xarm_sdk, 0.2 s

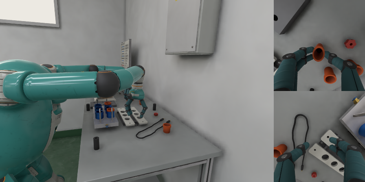R 547 -97 89, -3 2 -100, -71 71 3, 54, tips 0 -36 146, 12 34 147, -12 35 147. L 628 350 54, -2 -1 -100, 72 70 -3, 24, tips 0 20 144, 12 -21 146, -12 -22 145. Base. Camera 313 -817 390, 31 93 -22, 95 -31 2
right.set_servo_cartesian([547.1, -96.6, 89.2, 178.2, -0.3, -134.9])
right.set_gripper_position(361)
right.move_thumb(0.0, -36.0, 146.0)
right.move_index(11.5, 34.4, 147.2)
right.move_middle(-11.5, 34.8, 146.8)
left.set_servo_cartesian([627.7, 349.7, 53.6, -178.5, -0.5, 134.1])
left.set_gripper_position(164)
left.move_thumb(0.0, 19.9, 143.8)
left.move_index(11.5, -21.4, 145.5)
left.move_middle(-11.5, -21.5, 145.1)
base.move(0.0, 0.0, 0.0)

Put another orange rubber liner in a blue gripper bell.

right.set_servo_cartesian([576.8, -130.6, 89.2, 178.2, -0.2, -134.9])
right.set_gripper_position(362)
right.move_thumb(0.0, -36.3, 146.0)
right.move_index(11.5, 34.7, 147.3)
right.move_middle(-11.5, 35.2, 146.9)
left.set_servo_cartesian([608.4, 332.8, 82.6, -178.5, -0.4, 134.1])
left.set_gripper_position(159)
left.move_thumb(0.0, 20.5, 144.8)
left.move_index(11.5, -20.0, 145.6)
left.move_middle(-11.5, -23.0, 146.1)
base.move(-0.1, 0.1, 0.0)
